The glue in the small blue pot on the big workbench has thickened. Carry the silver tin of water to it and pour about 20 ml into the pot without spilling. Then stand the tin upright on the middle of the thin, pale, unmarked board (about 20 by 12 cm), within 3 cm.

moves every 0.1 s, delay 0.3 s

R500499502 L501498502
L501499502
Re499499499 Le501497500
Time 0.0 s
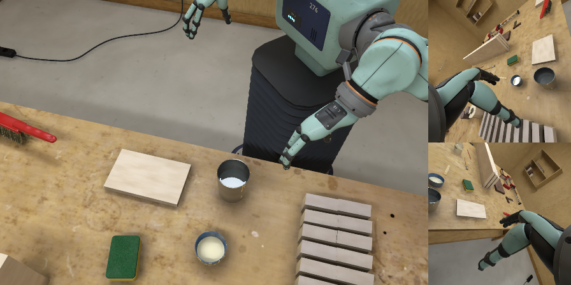C555 R497623418501600500413500450081t513490603i518589604m503590605e489573500 L543628338500600501587500550081t513510603i518411604m503410605e630612347

R501499501e499496498 Le502493501
Re499494498 Le503490501
R500500502e499493498 L501500502e504489501
R500500502e499492498 Le504487502
Re498491497 Le505485502
Re498489496 Le505483502
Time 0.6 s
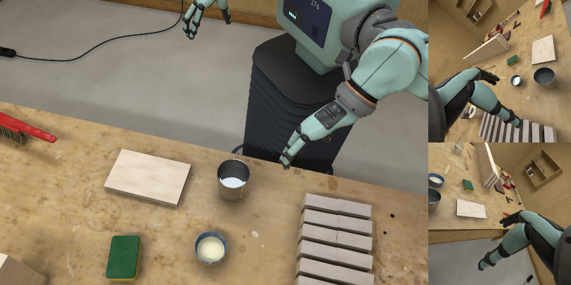C555 R497623418501600500413500450081t513490603i518589604m503590605e489570500 L543628338500600501587500550081t513510603i518411604m503410605e632608348

Re498488496 Le505481502
Re498488496 Le504481502
Re498488496 Le504482501
Re498489496 Le503484500
Re498489496 Le502488499
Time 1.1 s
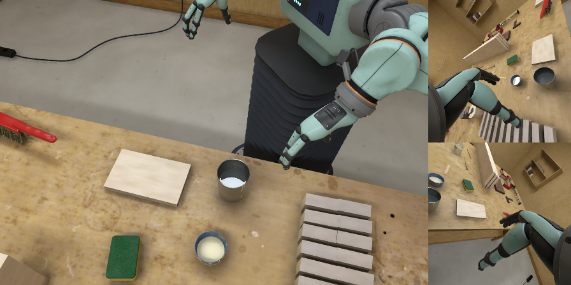C555 R497623418500600500413500450081t513490603i518589604m503590605e488563498 L542628338500600501587500550081t513510603i518411604m503410605e634599349

Re498490496 L500498501e501493498
Re499491496 Le501495498
R501499502e499492496 L501498502e501497498
R501497502e499493497 Le501498498
Re499495497 Le500498499
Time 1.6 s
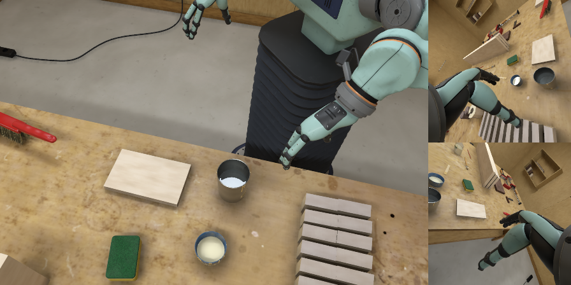C555 R497623418501600500413501450081t513490603i518589604m503590605e487557496 L542628338500600501587500550081t513510603i518411604m503410605e635592349

hold
Re500498499 L500497502e500500499
hold
hold
hold
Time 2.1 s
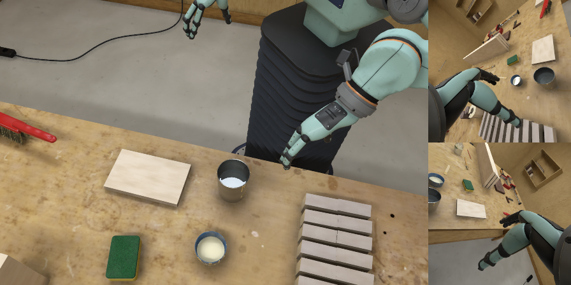C555 R497623418501600500413501450081t513490603i518589604m503590605e487555495 L543628338500600501587500550081t513510603i518411604m503410605e635591348

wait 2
Lt500501500i500499500
Lt500506498i500493497m500496498
Lt499513493i500490494m500489494
Lt500517489i500483489m500484490
Lt500516488i500484488m500484488
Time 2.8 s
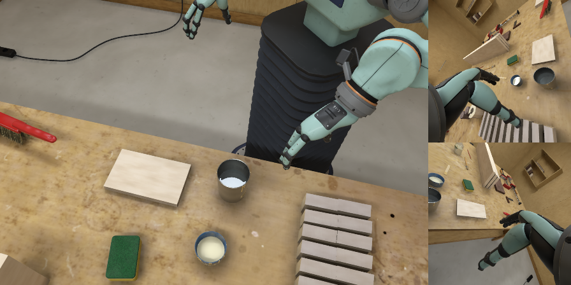C555 R497623418501600500413501450081t513490603i518589604m503590605e487555495 L542628338500600501587500550081t513511603i518411604m503410605e636591348

hold
Lm500493494
Li500497496
hold
Lt500496504i500506505m500504504
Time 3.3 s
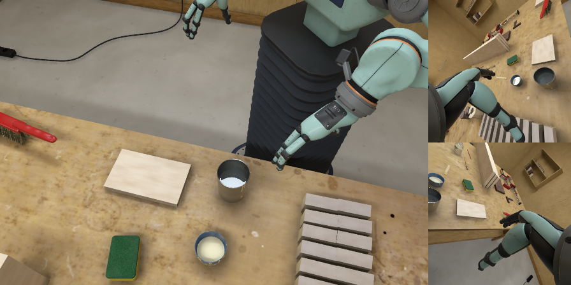C555 R497623418501600500413501450081t513490603i518589604m503590605e487555495 L542628338500600501587500550081t513530590i518392592m503392592e636591348

L500500502500499501500i500505504
L500502503501499502500i500505504m500505504
L499504503501498502500t500497502i500505504m500506504
L499506504501497503500m500505504
L499508505502496504500t500498501m500504503
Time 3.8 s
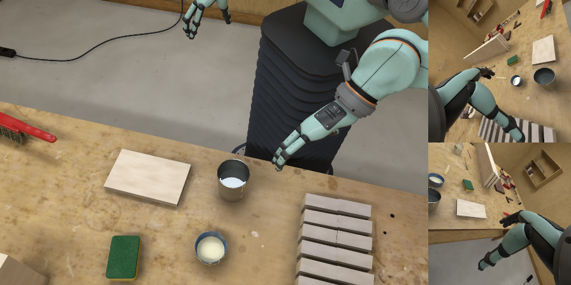C555 R497623418501600500413501450081t513490603i518589604m503590605e487555495 L542629338498600502586501551081t513527593i518395594m503393594e636592348

L498511506503496505500t500497502i500502501
L497513506503495506500t500497502
L497514507503494507500t500498501i500503501m500502501
L497515508503494508500i500500499m500501500
L497516508504493508500t500498501i500502501m500502501
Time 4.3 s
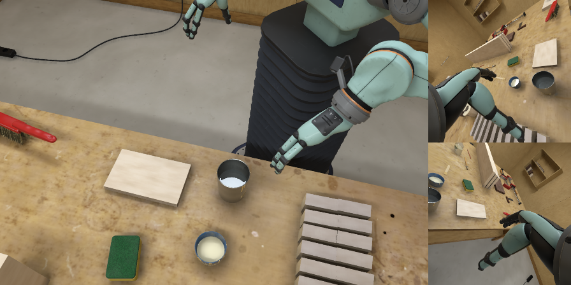C555 R497623418501600500413501450081t513490603i518589604m503590605e487555495 L541635340490599506582505557081t513524596i518400597m503398598e637596348

L497517508505493508500t500499501i500499500m500499500
L496518508504493509500i500499500m500499500
L495520508504492510500
L495520508505491510500
L496519509505491510500
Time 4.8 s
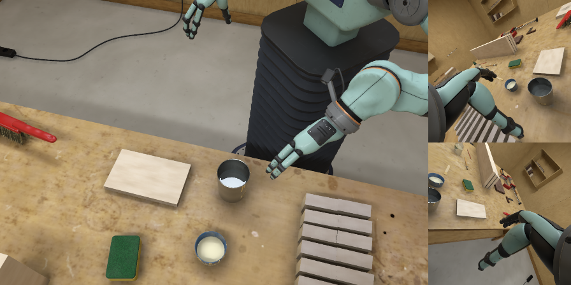C555 R497623418501600500413501450081t513490603i518589604m503590605e487555495 L538645344473596511572512568081t513521597i518400598m503399599e639609349

L497520508505491510500
L496520508505491511500
L495519508506491511500
L496519507506490511500
L496519507505490511500
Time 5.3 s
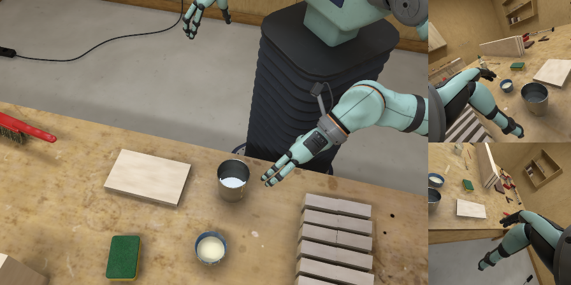C555 R497623418501600500413501450081t513490603i518589604m503590605e487555495 L535657348453587514556517581081t513522597i518400597m503399599e641630356

L497518507505490511500
L497517507505491511500
L497516507505491511500
L496515506505490511500
L496513505505490511500
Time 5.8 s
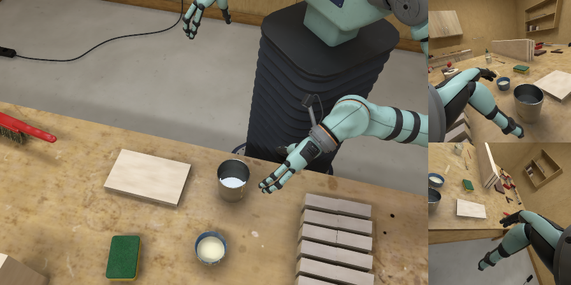C555 R497623418501600500413501450081t513490603i518589604m503590605e487555495 L531668351434574513537517591081t513522597i518400597m503399599e641652371

L497512505505491510500
L497512504505492510500
L497511504505492510500
L498511504505492509500
L499509504504492509500
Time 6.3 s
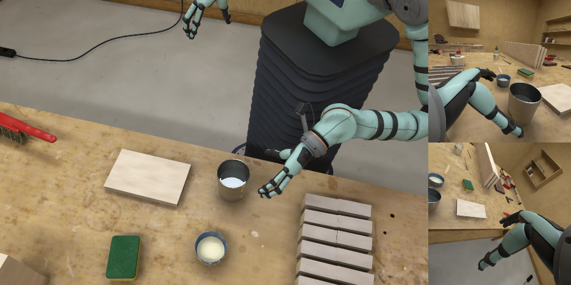C555 R497623418501600500413501450081t513490603i518589604m503590605e487555495 L528675354419558507518513598081t513522597i518400597m503399599e639666390

L499508504504493508500
L498507504504493507500
L498505503503494507500
L499504502503495506500
L499504502503495506500e493503514
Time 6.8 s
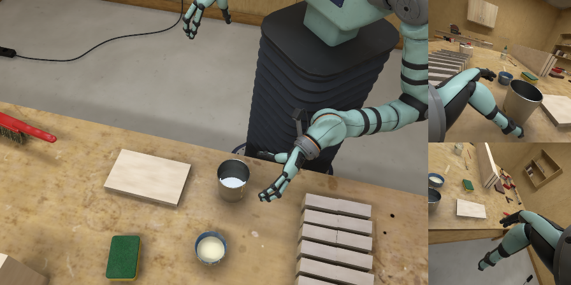C555 R497623418501600500413500450081t513490603i518589604m503590605e487555495 L527681355410544499502506600081t513522597i518400597m503399599e634673406

L499503502502496505500e495502510
L500502501502497503500
L500501501501497503500e498501504
hold
L500499501501499501500
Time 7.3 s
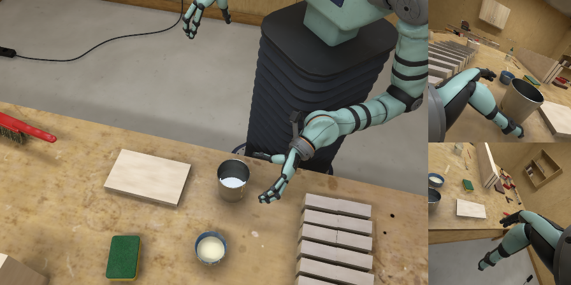C555 R497623418501600500413500450081t513490603i518589604m503590605e487554495 L526683355407535494494502600081t513522597i518400597m503399599e631674413

hold
L501498501500500500500
hold
hold
hold
hold
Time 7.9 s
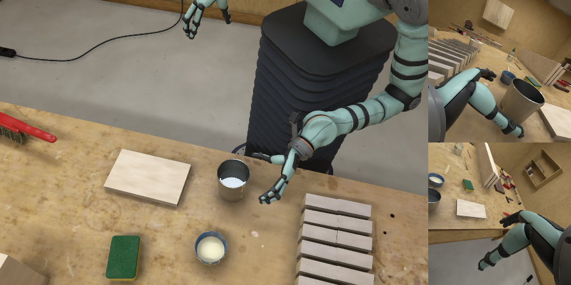C555 R497623418501600500413500450081t513490603i518589604m503590605e487554495 L526683355406533492491500600081t513522597i518400597m503399599e630675414

L501497502
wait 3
L499499501t500495502i500505503m500506503e500499495
L497499501e499499493
L494500500t500495502i500505503m500505503e497500493
L492501500e494501493
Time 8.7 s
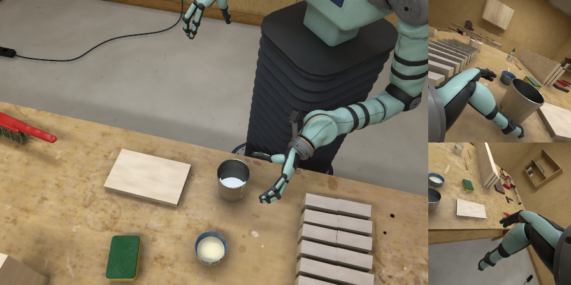C555 R497623418501600500413500450081t513490603i518589604m503590605e487554495 L526683355406533492491500600081t513521597i518400598m503399599e630674414

L490502500t500499501e491502495
L489502500e489503497
L487502501t500498501i500503502m500502501e489502494
L487503500t500502499i500500501m500500501e490501490
L488503500t500497501i500502501m500502501e490501492
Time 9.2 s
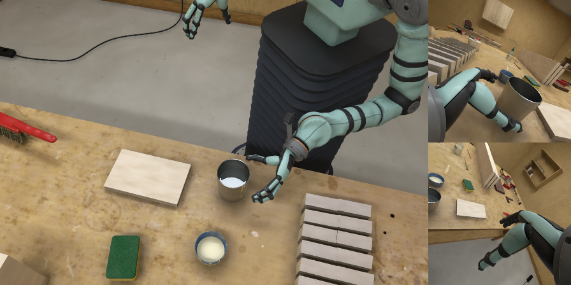C555 R497623418501600500413501450081t513490603i518589604m503590605e487554495 L521685355406533492492500600081t513516600i518405601m503405602e626675411

L489503500t500501500i500499499m500499500e489501496
L489502500
L491501500
L494500500
L496499500
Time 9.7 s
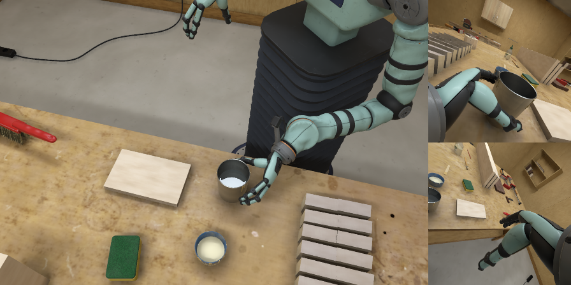C555 R497622418501600500413500450081t513490603i518589604m503590605e487554495 L514687354406533492491500600081t513515601i518407602m503406603e620676408

hold
hold
hold
Lt500495503i500504503m500506503
hold
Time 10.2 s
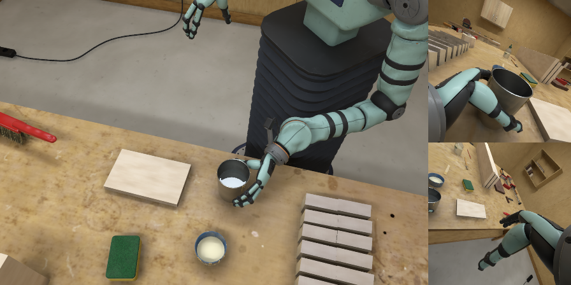C555 R497623418501600500413500450081t513490603i518589604m503590605e487554495 L511688354406533492492500600081t513516600i518405601m503405603e618676408

Lt500494503i500506503m500506502
Lt500494502i500506502m500506500
Lt500495502i500505502m500505500
Lt501500500m500505500
Lt500502499i500505500m500505500
Li500501500m500505500
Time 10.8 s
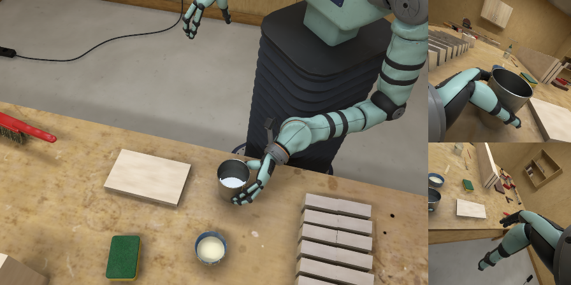C555 R497623418501600500413500450081t513490603i518589604m503590605e487554495 L511688354406533492492500600081t512509604i518413605m504414605e618676408

Lm500505500
Lm500505500
Lt500490503i500506501m500502500
Lt500478505i500515502m500506500
Lt501467504i500522502m500510500
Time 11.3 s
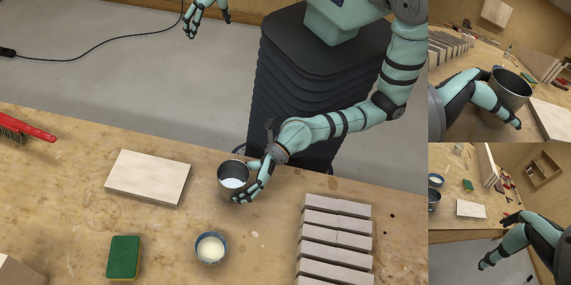C555 R497623418501600500413500450081t513490603i518589604m503590605e487554495 L511688354406533492491500600081t513512602i518414605m504419605e618676408

Lt501467503i500521501m500513499
Lt501470502m500514499
Lt500473502i499522501
Lm500515499
Lt500475501
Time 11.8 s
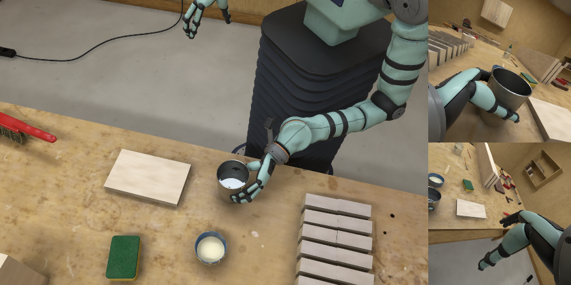C555 R497623418501600500413500450081t513490603i518589604m503590605e487554495 L511688354406533492491500600071t513502605i518418605m503418605e618676407

hold
hold
L501497501
L500495501
L500494501
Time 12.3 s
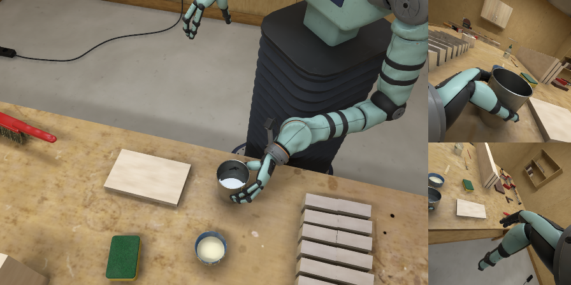C555 R497623418501600500413501450081t513490603i518589604m503590605e487554495 L511688354406533492491500600071t513503605i517420606m503420605e618676408

L501492501
L501490500
L501488499
L501487498
L502487497
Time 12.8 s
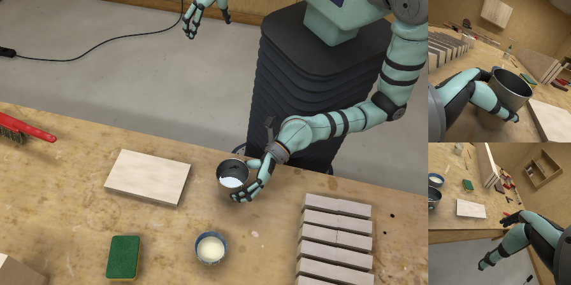C555 R497623418501600500413501450081t513490603i518589604m503590605e487554495 L511685354406533492492500600071t512503605i517420606m503420605e618676407

L502487496
L503488494
L503488492e502497486
L502489490
L502490489
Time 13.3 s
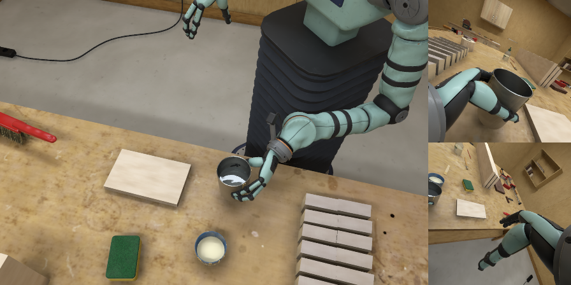C555 R497623418501600500413501450081t513490603i518589604m503590605e487554495 L512679351406533492491500600071t512503605i517420606m503420605e619675403

L503491487500500499500
L504492486500500497500
L503492485500500495500t500475502m501512500
L503493483500500494500
L503495482500500493500
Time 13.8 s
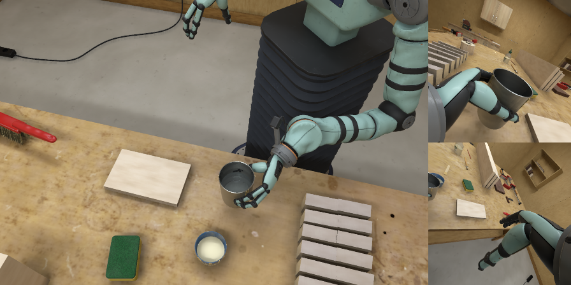C555 R497623418501600500413501450081t513490603i518589604m503590605e487554495 L513675344407535492492500600071t512503605i517420606m503420605e620673395

L503496481500500492500e499489476
L503497482500500491500e498488476
L503498483501500490500e496489479
L502500484501499490500e494490480
L501499484501499489500e493490481
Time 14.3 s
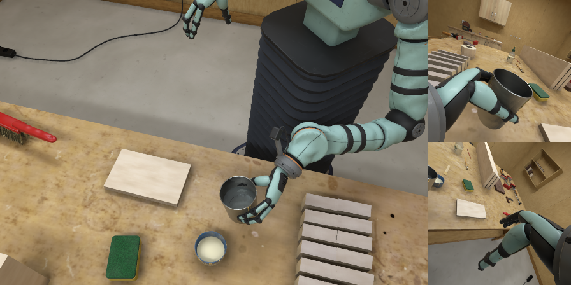C555 R497623418501600500413500450081t513490603i518589604m503590605e487554495 L515674333413548493492500600071t511504605i517420606m503420606e619668383

L501500485501500489500
L500501486501500489500
L500502487500500489500
L500501489500500489500
L500501490501500490500
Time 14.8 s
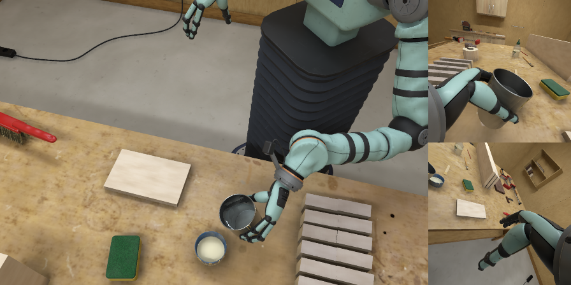C555 R497623418501600500413500450081t513490603i518589604m503590605e487554495 L516676324424565494491500600071t511504605i517420606m503420606e615663373

L499501492501500490500t502475502
L499501494500500491500
L499501496500500492500
L500500496501500493500
L500500497500500494500
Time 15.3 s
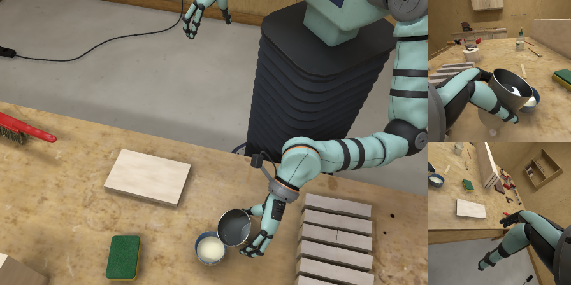C555 R497623418501600500413500450081t513490603i518589604m503590605e487554495 L516679318438578495492500600071t512504605i517420606m503420606e609659368

L499499499500500495500
L499498500500500497500
hold
hold
hold
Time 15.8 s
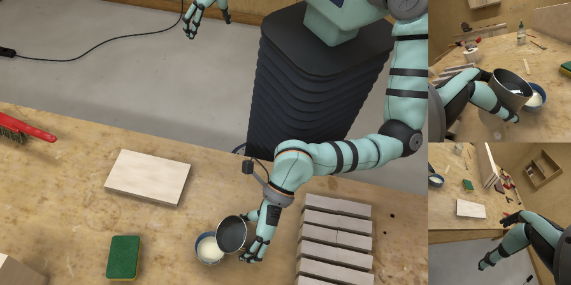C555 R497623418501600500413500450081t513490603i518589604m503590605e487554495 L515680316446584495492500600071t512504605i517420606m503420606e605657366

hold
hold
hold
hold
hold
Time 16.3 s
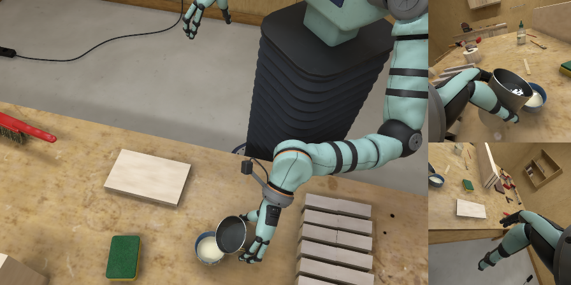C555 R497623418501600500413500450081t513490603i518589604m503590605e487554495 L515680316446584495492500600071t512504605i517420606m503420606e605657366

hold
Lt501476502
L501498502500500499500
hold
L500498501500500499500
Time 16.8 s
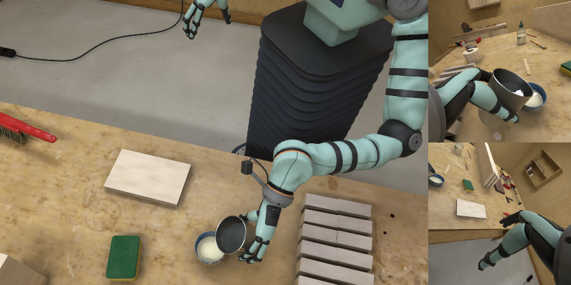C555 R497623418501600500413501450081t513490603i518589604m503590605e487554495 L515680316446584495492500600071t512504605i517420606m503420606e605657366

L500497501500500498500
L500497502500500497500
L500498501500500496500
L500498500500500496500
L500498501500500495500
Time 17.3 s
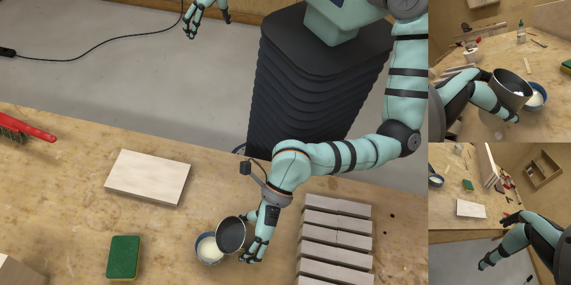C555 R497623418501600500413501450081t513490603i518589604m503590605e487554495 L515681316449586496492500600071t512504605i517420606m503420606e604657366

L500498502500500495500
L499498502501500496500
L499498501501500496500
L500498500500500495500
L500497501500500496500e494496496
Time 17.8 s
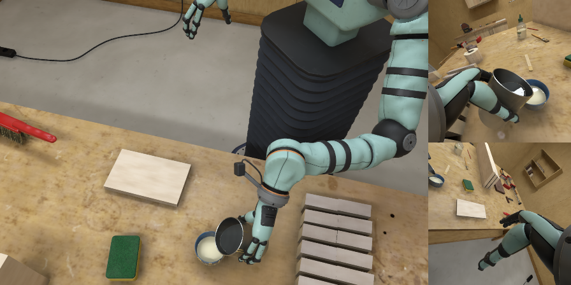C555 R497623418501600500413501450081t513490603i518589604m503590605e487554495 L515681316456590496492500600071t513504605i517420606m503420606e600656366

L500497501500500497500e495496496
L501498501500500497500
hold
L500497501
hold
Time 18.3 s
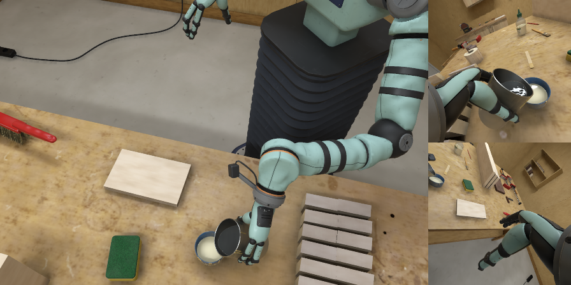C555 R497623418501600500413501450081t513490603i518589604m503590605e487554495 L515682315463593497492500600071t513504605i517420606m503420606e598655364

hold
hold
hold
hold
hold
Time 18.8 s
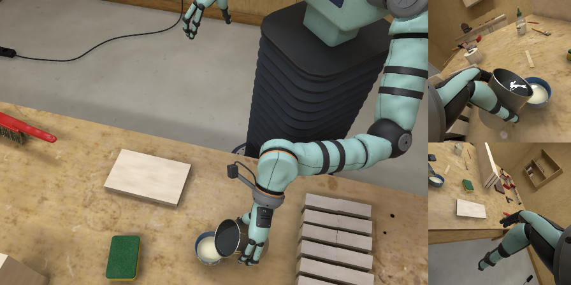C555 R497623418501600500413501450081t513490603i518589604m503590605e487554495 L515682315463593497492500600071t513504605i517420606m503420606e598655364

hold
hold
hold
hold
hold
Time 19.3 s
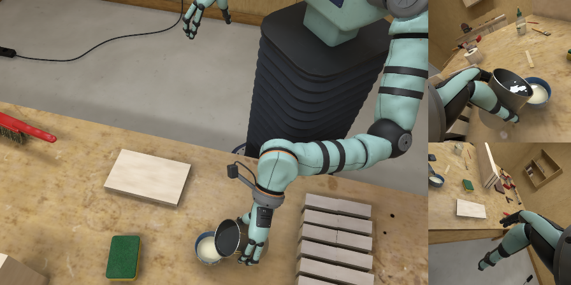C555 R497623418501600500413501450081t513490603i518589604m503590605e487554495 L515682315463593497492500600071t513504605i517420606m503420606e598655364

hold
hold
hold
hold
Lt500477502i500521501m500512500
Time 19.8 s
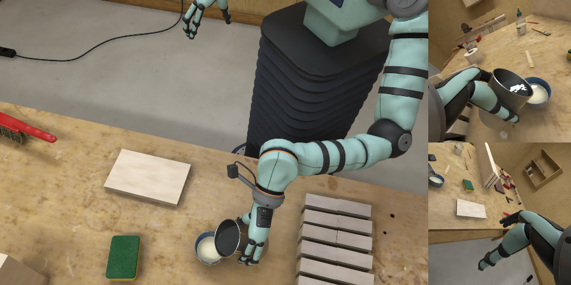C555 R497623418501600500413501450081t513490603i518589604m503590605e487554495 L515682315463593497492500600071t513504605i517420606m503420606e598655364

hold
hold
hold
hold
hold
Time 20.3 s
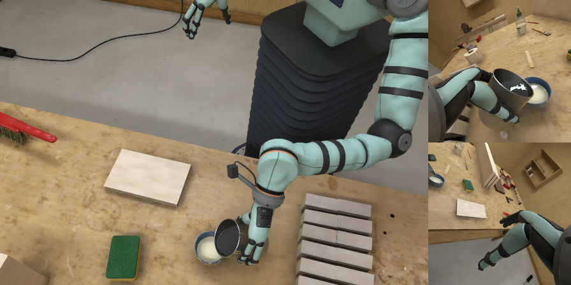C555 R497623418501600500413501450081t513490603i518589604m503590605e487554495 L515682315463593497492500600071t512505605i518421606m503421606e598655364

hold
hold
hold
hold
hold
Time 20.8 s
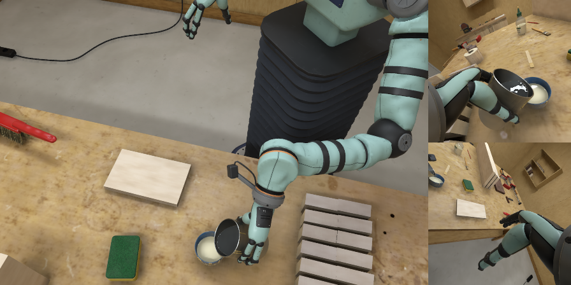C555 R497623418501600500413501450081t513490603i518589604m503590605e487554495 L515682315463593497492500600071t512505605i518421606m503421606e598655364

hold
hold
hold
hold
hold
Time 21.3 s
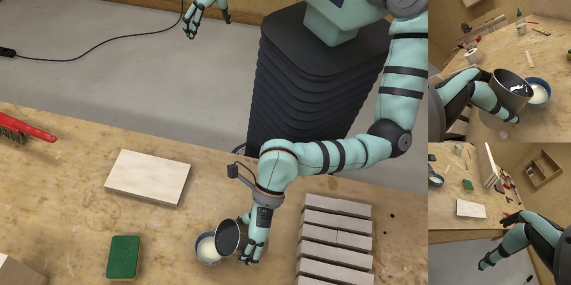C555 R497623418501600500413501450081t513490603i518589604m503590605e487554495 L515682315463593497492500600071t512505605i518421606m503421606e598655364

hold
hold
hold
hold
hold
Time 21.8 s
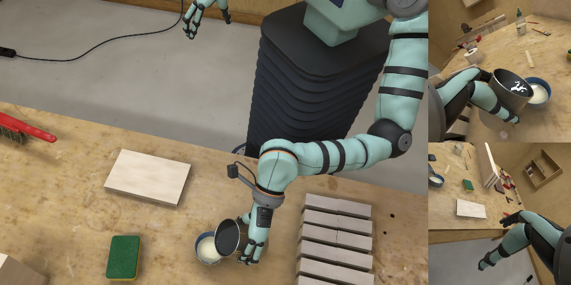C555 R497623418501600500413501450081t513490603i518589604m503590605e487554495 L515682315463593497492500600071t512505605i518421606m503421606e598655364

hold
hold
hold
hold
hold
